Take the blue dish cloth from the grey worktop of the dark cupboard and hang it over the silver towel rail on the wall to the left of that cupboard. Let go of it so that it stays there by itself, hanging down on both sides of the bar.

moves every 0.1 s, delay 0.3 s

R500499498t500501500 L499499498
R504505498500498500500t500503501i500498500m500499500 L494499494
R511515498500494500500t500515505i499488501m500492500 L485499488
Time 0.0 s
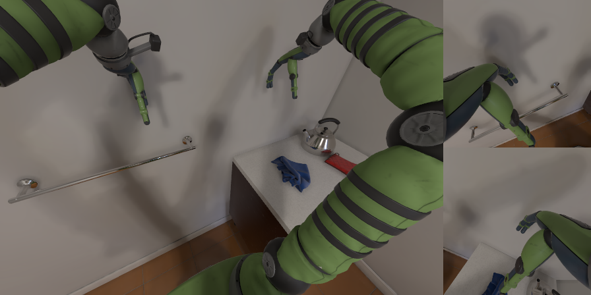C540 R562551398500600500456500590118t515472641i523610644m506610644e576528288 L444551352500600500544500410118t515527641i523390644m506390644e423526243

R521529498500489499500t500506502i500495500m500495500 L475499481
R530542499500484499500t500503500i500496500m500495500 L466499475
R537552499499481499500t500500498i500497499m500495500 L461499472
R541558500499479499500t500502499m500495500 L459499471
R543560499499478499500t500504502i500492500m500491500 L459499470
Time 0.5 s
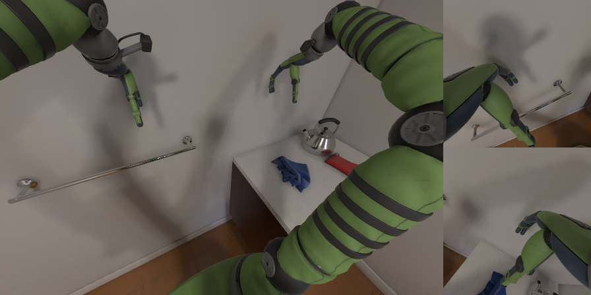C540 R566557398501600500450501586107t515482644i523603644m506605644e576528287 L439551349500600500544500410118t515527641i523390644m506390644e421526240

R543559499500478499500t500506500m500489500 L459500470
R543560499500478499500t500510500i500490500m500488500 L459500470
R542559499499478499500t500511500i500490500m500495500 L458499470
R542560499499479499500i500488500m500493500 L458499470
R541561499499479498500t500507498i500495500 L459499470
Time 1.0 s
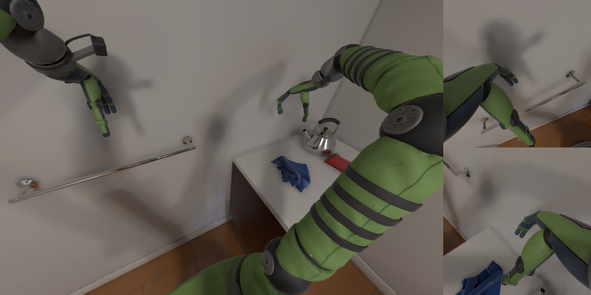C540 R583581399502600499426502568090t515488644i523594644m506592644e578530293 L423551338500600500544500410118t515527641i523390644m506390644e414526227

R540562499499479498500t500506499i500493500m500490500 L463499473
R539563499499478498500t500507501m500489500 L469499477
R537563500500481499500t500511502i500495500m500495500 L479499484
R535565500500486499500t500510501i500495500m500495500
R532565499500492500500t500504500i500495500 L495500495
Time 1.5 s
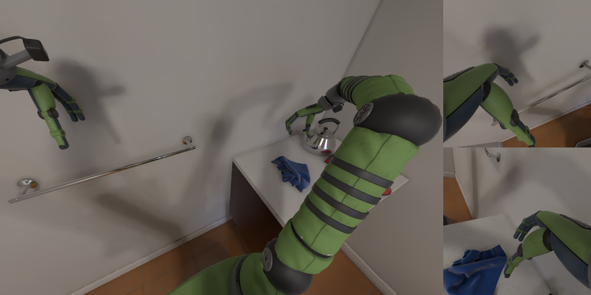C540 R600606399504600498410504543067t515498645i523580644m506580644e580535308 L406551327500600500544500410118t515527641i523390644m506390644e409527214

R529564499t500501500i500498500m500499500
R524556499t500509501i500494499m500496499
R517544498t500501500i500499500m500499500
R511528498
R505514498
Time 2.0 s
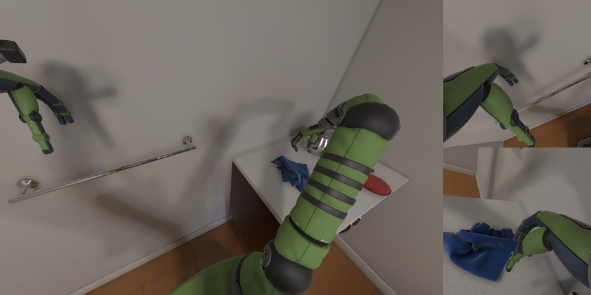C540 R613633399504600498404505528050t515508646i523573644m506573644e585545323 L402551324500600500544500410118t515527641i523390644m506390644e408528210

Rm500501500
hold
hold
hold
hold
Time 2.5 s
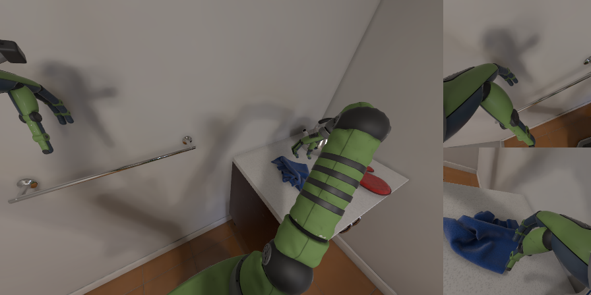C540 R617643399505600498404505528048t515509646i523572644m506572644e588550327 L402551324500600500544500410118t515527641i523390644m506390644e408528210

hold
R499497498 L499498497
hold
hold
L499499497
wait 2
R500508498
R500518498
R500528498
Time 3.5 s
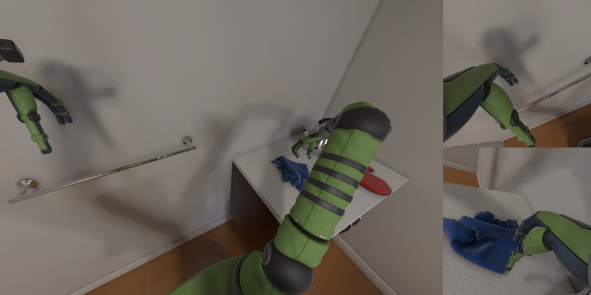C540 R617643399505600498404505528048t515509646i523572644m506572644e588550327 L402550323500600500544500410118t515527641i523390644m506390644e408528210

R500532499
R500530499
R499526499
R499520499
R499517498
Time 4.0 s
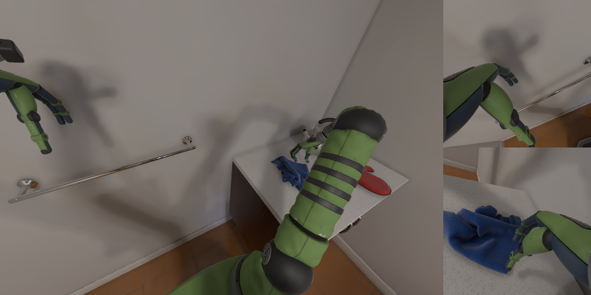C540 R617652399505600498404505528048t515509646i523572644m506572644e589552329 L402550323500600500544500410118t515527641i523390644m506390644e408528210

R500511498
hold
hold
Rt500503500i500497500m500497500
Rt500505500i500495500m500495500
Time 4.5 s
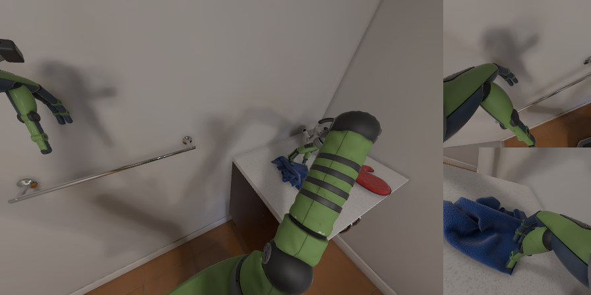C540 R617660399505600498404505528048t515509646i523572644m506572644e590555332 L402550323500600500544500410118t515527641i523390644m506390644e408528210

Rt500505500m500495500
Rt500505500i500495500m500495500
Rt500505500i500495500m500495500
Rt500505500i500495500m500495500
Rt500505500i500495500m500495500
Rt500505500i500495500m500495500
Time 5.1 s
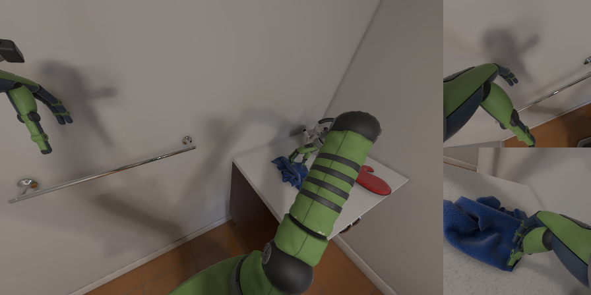C540 R617660399505600499404505528037t515515646i523567644m506567644e591555332 L402550323500600500544500410118t515527641i523390644m506390644e408528210

Rt500505500i500495500m500495500
Rt500505500i500495500m500495500
Rt500505500i500495500m500495500
Rt500505500i500495500m500495500
Rt500505500i500495500m500495500
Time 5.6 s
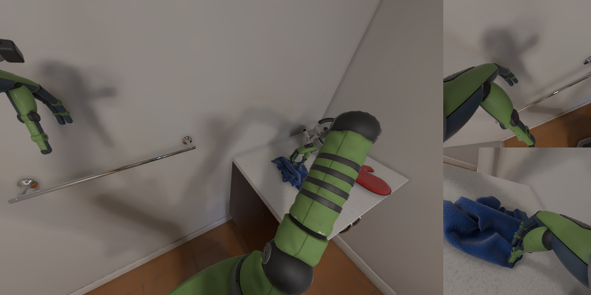C540 R617660399505600499404505528023t515521647i523558644m506558644e591555332 L402550323500600500544500410118t515527641i523390644m506390644e408528210

Rt500505500i500495500m500495500
Rt500505500i500495500m500495500
Rt500505500i500495500m500495500
Rt500505500i500495500m500495500
Rt500505500i500495500m500494500
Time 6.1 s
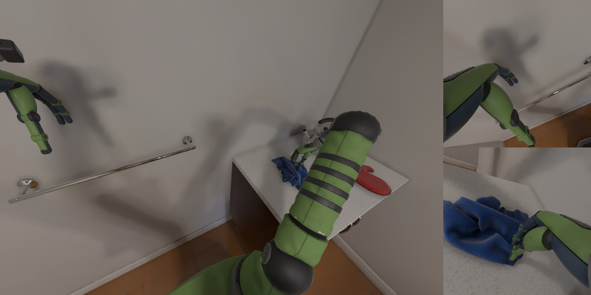C540 R617660399505600499404505528010t515525646i523551644m506550644e591555332 L402550323500600500544500410118t515527641i523390644m506390644e408528210

Rt500505500i500494500m500494499
Rt500501500i500497499m500498499
Rt501514500i498492496m500495497
Rt502527497i495486491m499491494
Rt503538495i494482489m499488493
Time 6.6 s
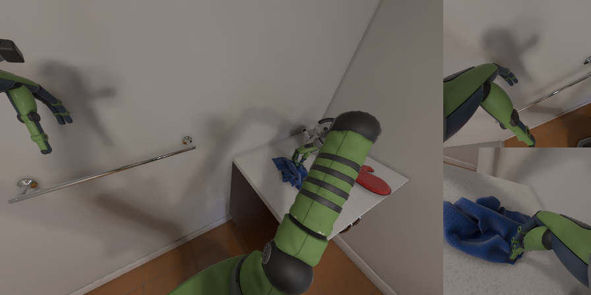C540 R617660399505600499404505528001t515528646i523544645m506544645e591555332 L402550323500600500544500410118t515527641i523390644m506390644e408528210

Rt503537494
Ri495481489
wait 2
R499491499m500488493
R498481498
R495470498i494480489
R490462496501501502500t503536494
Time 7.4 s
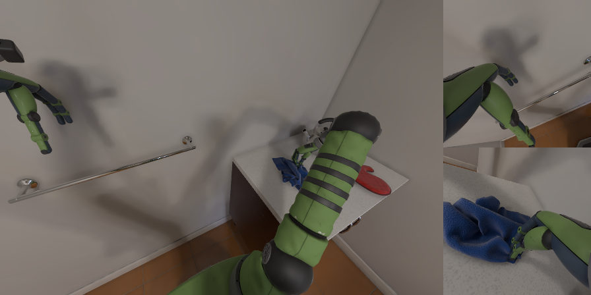C540 R617660399505600499404505528000t514530646i523543644m505544644e591555332 L402550323500600500544500410118t515527641i523390644m506390644e408528210

R482453495502502503500m498487493
R475445494502503505500
R471439493502503505500m497487493
R469436492502503506500t502537494
R467436491503503507500
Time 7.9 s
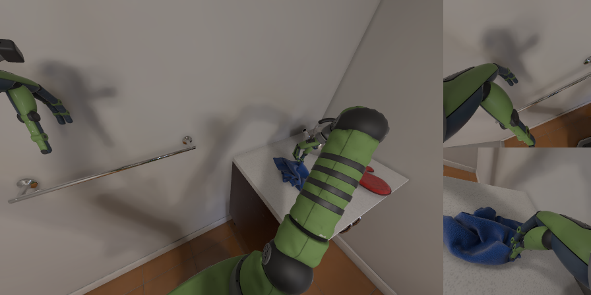C540 R615649398503600499404504529000t515530646i524543644m508544644e589550327 L402550323500600500544500410118t515527641i523390644m506390644e408528210

R467436491503503507500
R466437490503503507500
R466438489502503506500
R465438488502503506500
R465438488502503506500
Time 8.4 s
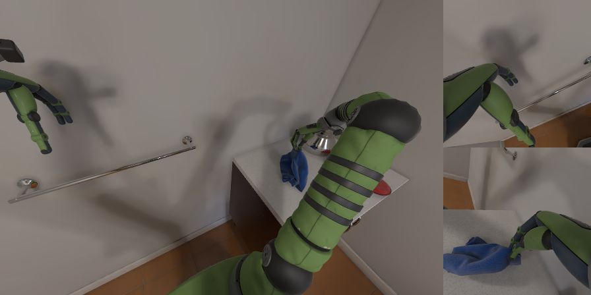C540 R602624396495600503406495533000t515531646i524543644m508544645e584539313 L402550323500600500544500410118t515527641i523390644m506390644e408528210

R464439487502503506500
R463439487502503506500
R463440486502503505500
R462440486502503505500
R462440485502503505500
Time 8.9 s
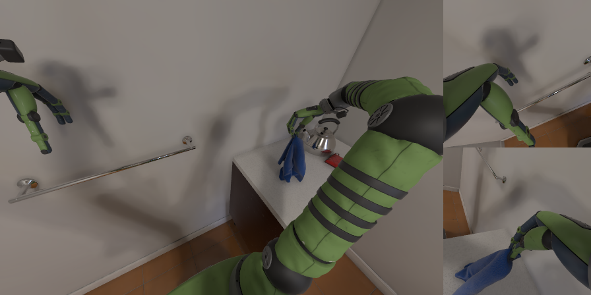C540 R587599392488599506408486536000t515531646i524543644m508544645e580532299 L402550323500600500544500410118t515527641i523390644m506390644e408528210

R462440485503503506500
R463441485503503506500
R462441486502503506500
R462441486502503506500
R462441486502503506500 L500500499
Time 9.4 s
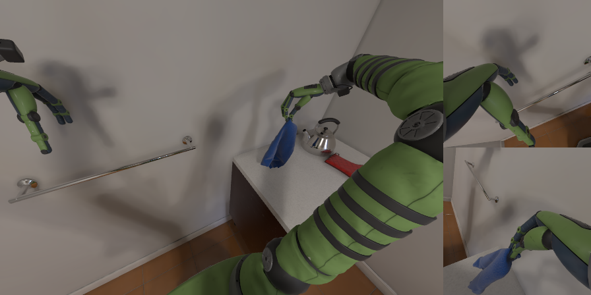C540 R571574387481598510411479540000t515531646i524543644m508544645e578528285 L402550323500600500544500410118t515527641i523390644m506390644e408528210

R462441485503503506500
R462441485503503506500
R463443485503503506500
R466447486502502505500
R472456488502502505500
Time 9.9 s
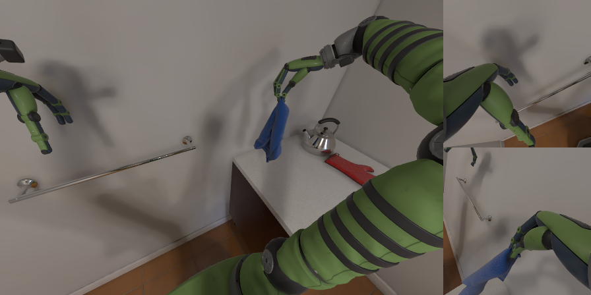C540 R556550382474596514415470543000t515531646i524543644m508544645e577527277 L402550323500600500544500410118t515527641i523390644m506390644e408528210

R479467491
R487480494
hold
R498496499
hold
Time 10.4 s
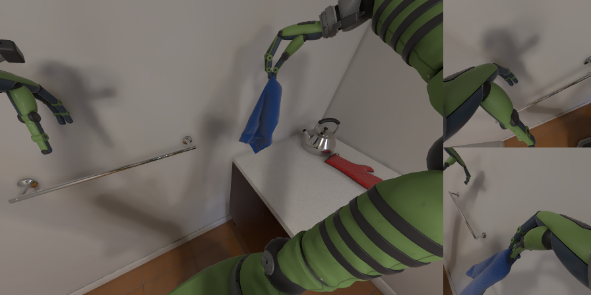C540 R542530377468593518418464545000t515531646i524543644m508544645e576527274 L402551323500600500544500410118t515527641i523390644m506390644e408528210

hold
hold
hold
hold
R500501499
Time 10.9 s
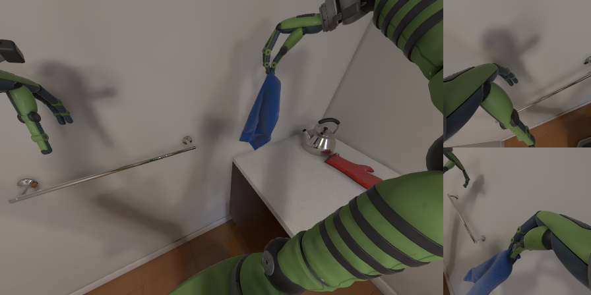C540 R541528377468593518419463545000t515531646i524543644m508544645e576527274 L402551323500600500544500410118t515527641i523390644m506390644e408528210

hold
hold
hold
hold
hold
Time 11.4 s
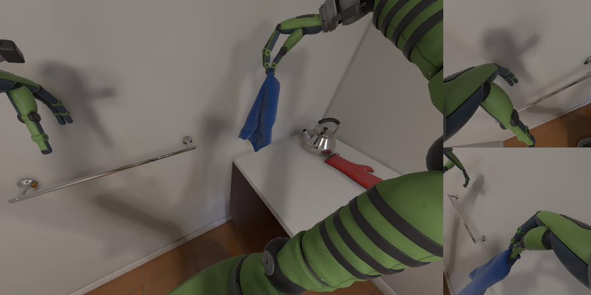C540 R541528377468593518419463545000t515531646i524543644m508544645e576527274 L402551323500600500544500410118t515527641i523390644m506390644e408528210

hold
hold
hold
hold
hold
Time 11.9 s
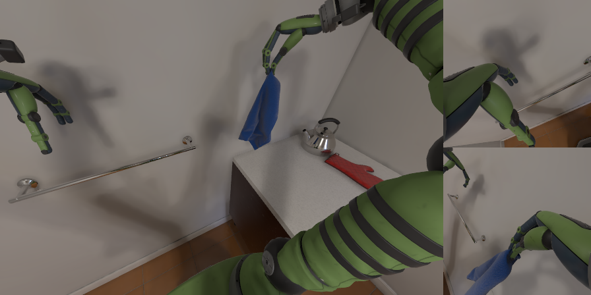C540 R541528377468593518419463545000t515531646i524543644m508544645e576527274 L402551323500600500544500410118t515527641i523390644m506390644e408528210

hold
hold
hold
hold
hold
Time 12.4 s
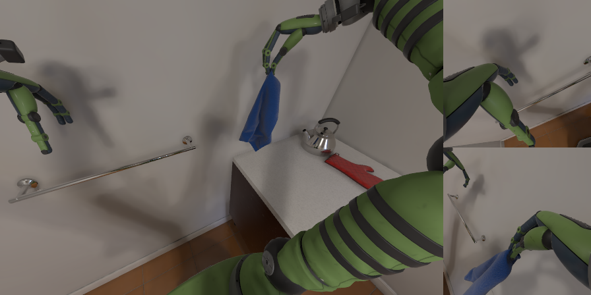C540 R541528377468593518419463545000t515531646i524543644m508544645e576527274 L402551323500600500544500410118t515527641i523390644m506390644e408528210

hold
hold
hold
hold
hold
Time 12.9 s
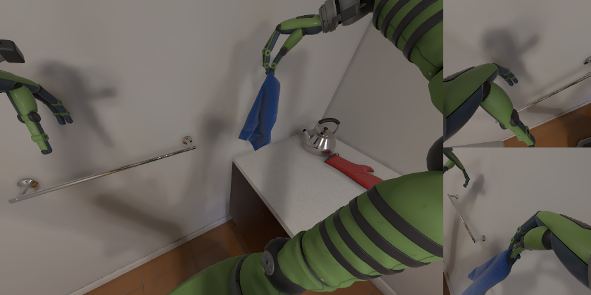C540 R541528377468593518419463545000t515531646i524543644m508544645e576527274 L402551323500600500544500410118t515527641i523390644m506390644e408528210

hold
hold
hold
hold
hold
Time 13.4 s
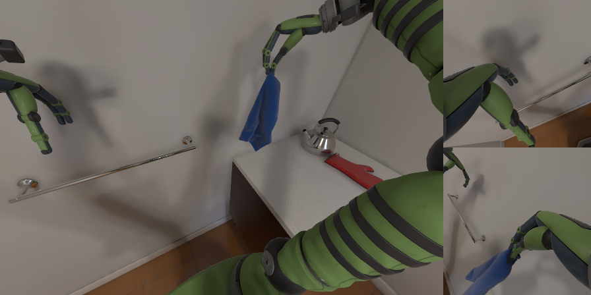C540 R541528377468593518419463545000t515531646i524543644m508544645e576527274 L402551323500600500544500410118t515527641i523390644m506390644e408528210

hold
hold
hold
hold
hold
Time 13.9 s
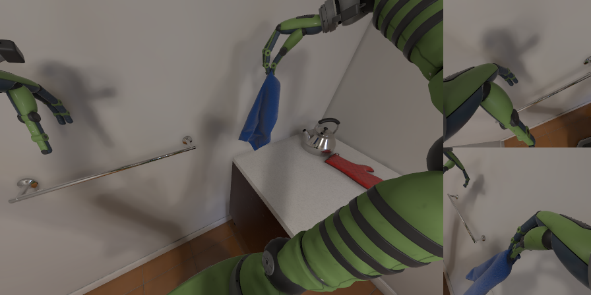C540 R541528377468593518419463545000t515531646i524543644m508544645e576527274 L402551323500600500544500410118t515527641i523390644m506390644e408528210

hold
hold
hold
hold
hold
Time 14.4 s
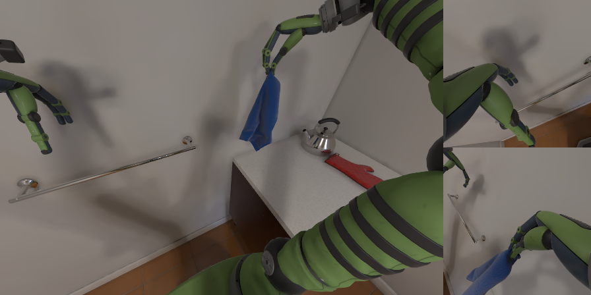C540 R541528377468593518419463545000t515531646i524543644m508544645e576527274 L402551323500600500544500410118t515527641i523390644m506390644e408528210

hold
hold
R489497497501500502500
R477495495502501504500
R460492492504501507500
R447491489506501509500
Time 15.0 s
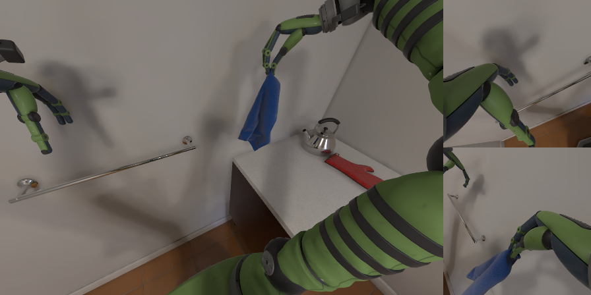C540 R541528377468593518419463545000t515531646i524543644m508544645e576527274 L402551323500600500544500410118t515527641i523390644m506390644e408528210

R439489488507501511500e497500478
R434489487507501512500
R433489487507501512500
R433489487507501512500
R433489487506501511500
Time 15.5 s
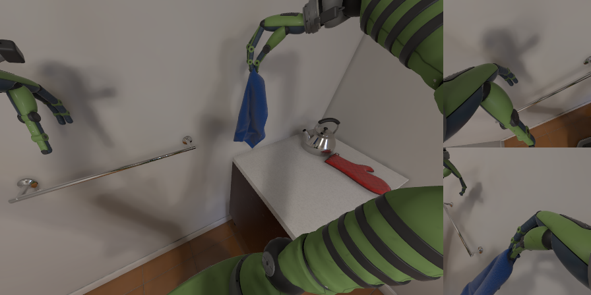C540 R525525375459588523423453543000t515531646i524543644m508544645e576527268 L402551323500600500544500410118t515527641i523390644m506390644e408528210

R433489488506501510500
R432490488506500510500
R432491489506500511500
R432492490506501511500e497498509
R432494490506501511500e496497513
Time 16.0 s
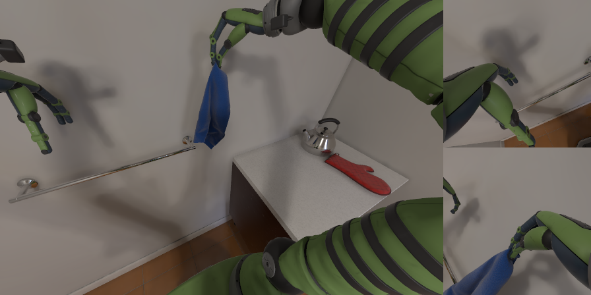C540 R496520371447579532432438540000t515531646i524543644m508544645e576527264 L402550323500600500544500410118t515527641i523390644m506390644e408528210

R431494491506501509500e492496519
R432496492504500507500e487496526
R436497494e484495530
R441498496e483496533
R449498496e484497532
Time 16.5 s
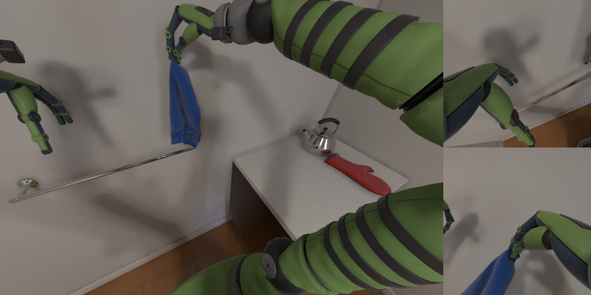C540 R468517367437568538442426535000t515531646i524543644m508544645e574527268 L402551323500600500544500410118t515527641i523390644m506390644e409528210

R461499497501500501500e487498526
R472499497
R478500497
R480501498
R481500498
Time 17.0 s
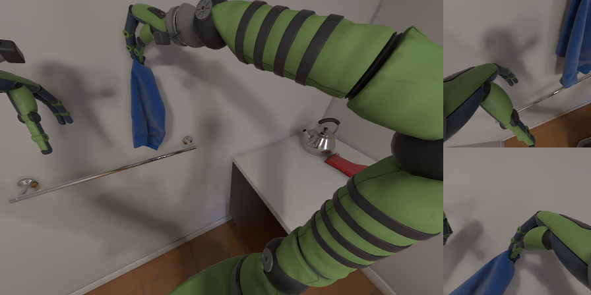C540 R444517366435565539444424534000t515531646i524543644m508544645e567525280 L402551323500600500544500410118t515527641i523390644m506390644e409528210

R481500499
R480505498
R475520498
R473537498
R480551498
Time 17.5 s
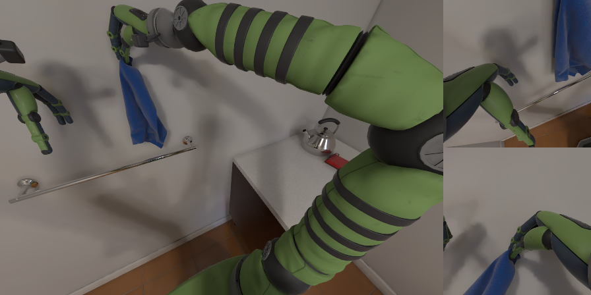C540 R436517366435565540445424533000t515531646i524543644m508544645e562524284 L402551323500600500544500410118t515527641i523390644m506390644e409528210

R490558499
R498561499500499501500
R501558499500497500500e511505518
R502545499499496500500e509505516
R502532497500495499500
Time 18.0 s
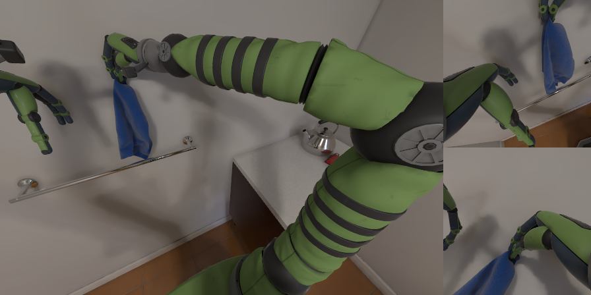C540 R427532366435565540445424533000t515531646i524543644m508544645e558524287 L402551323500600500544500410118t515527641i523390644m506390644e409528210

R502523497499494499500
R502516498500494499500
R502515499499494499500
R502515498499494499500
R501515498499494499500
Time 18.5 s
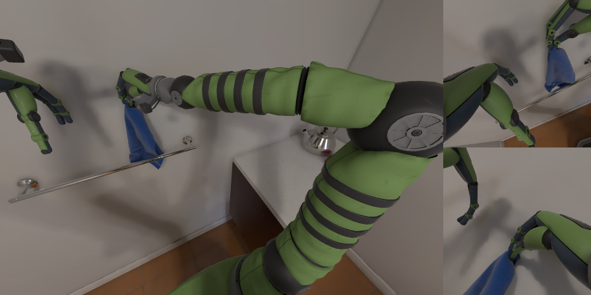C540 R426549365433565536443424531000t515531646i524543644m508544645e562525293 L402550323500600500544500410118t515527641i523390644m506390644e409528210

R501521498500493498500
R501532499500489498500
R502544499499486497500e480497502
R503553499498482496500e469496501
R503556497498481496500e458496499
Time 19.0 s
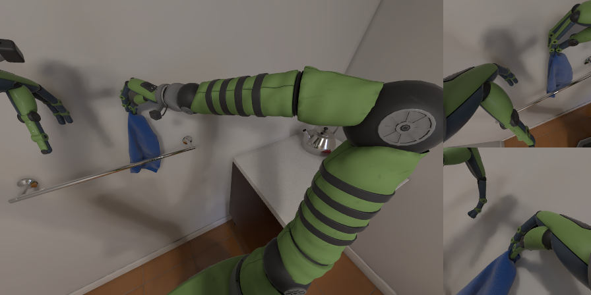C540 R427556365431566530439425526000t515531646i524543644m508544645e561526295 L402550323500600500544500410118t515527641i523390644m506390644e409528210

R503549498498483496500e456497499
R503538498499487497500e461499498
R502522498e473499499
R502510499
hold
